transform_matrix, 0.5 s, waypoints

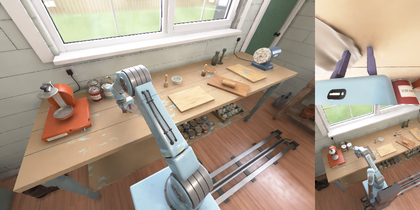R 646 114 894, 0 -1 -100, -18 98 -1, 43. Base. Camera 13 149 1526, 64 -31 -70, -43 -90 0
matrix: -0.983 -0.185 0.000 0.646 -0.185 0.983 -0.007 0.114 0.001 -0.007 -1.000 0.894; gripper: 0.043
base: 0.000 0.000 0.000

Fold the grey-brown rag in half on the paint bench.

matrix: -0.983 -0.185 -0.003 0.648 -0.185 0.983 -0.007 0.103 0.004 -0.006 -1.000 0.891
